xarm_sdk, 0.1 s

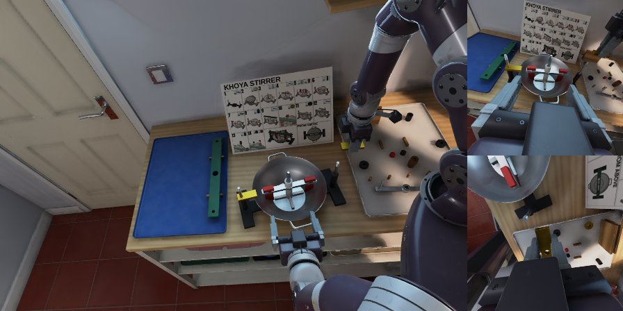R 241 -422 209, 0 -1 -100, 25 -97 1, 25. L 381 -131 228, 29 -87 -40, -95 -32 0, 94. Base. Camera 338 150 937, 30 -52 -80, -95 -27 -18
right.set_servo_cartesian([241.2, -422.3, 209.3, 179.7, 0.2, 14.2])
right.set_gripper_position(230)
left.set_servo_cartesian([381.2, -131.0, 228.0, -179.5, -66.4, -71.9])
left.set_gripper_position(850)
base.move(0.0, 0.0, 0.0)

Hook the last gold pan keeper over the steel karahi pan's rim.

right.set_servo_cartesian([256.6, -405.4, 211.2, 180.1, -0.1, 19.2])
right.set_gripper_position(4)
left.set_servo_cartesian([381.2, -131.0, 228.0, -179.4, -66.4, -72.0])
